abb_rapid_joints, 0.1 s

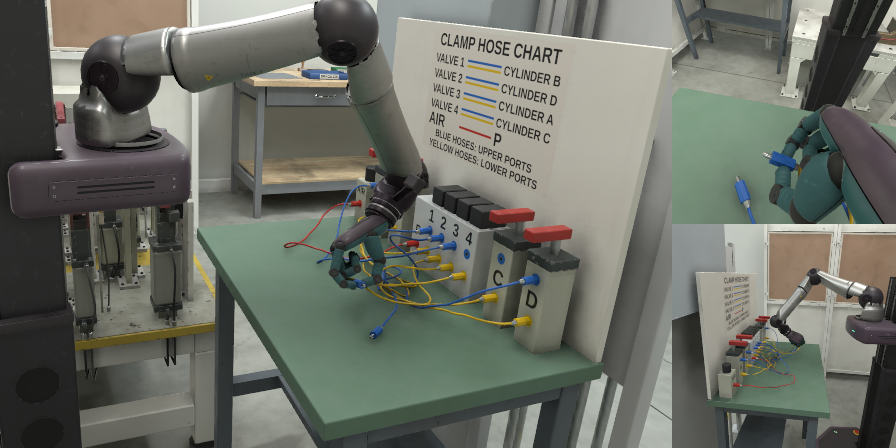R joints 41 75 39 86 123 -89 48, 396 -200 926, -12 -47 -87, -97 26 0, 1, tips 17 35 106, 18 57 108, 6 45 63, -10 42 56, -22 42 51. Torso joints 846. Base. Camera -162 -1027 1393, 49 81 -33, 86 -50 7
MoveAbsJ [41.0,74.7,39.3,85.7,122.7,-89.1,48.0], vmax, fine, tool0;
g_MoveTo 1.3;
Set_thumb [17.1,34.5,105.7];
Set_index [18.5,56.7,108.1];
Set_middle [6.2,44.9,62.7];
Set_ring [-10.3,42.0,56.1];
Set_little [-21.8,42.2,51.2];
Set_torso [845.6];
Set_base [0.0,0.0,0.0];

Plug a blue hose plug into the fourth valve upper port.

MoveAbsJ [36.6,71.6,38.9,89.9,112.1,-87.9,37.5], vmax, fine, tool0;
g_MoveTo 0.0;
Set_thumb [19.2,47.5,98.7];
Set_index [21.4,42.6,99.9];
Set_ring [-10.1,43.3,55.6];
Set_little [-21.4,41.9,51.2];
Set_base [0.2,0.0,0.0];
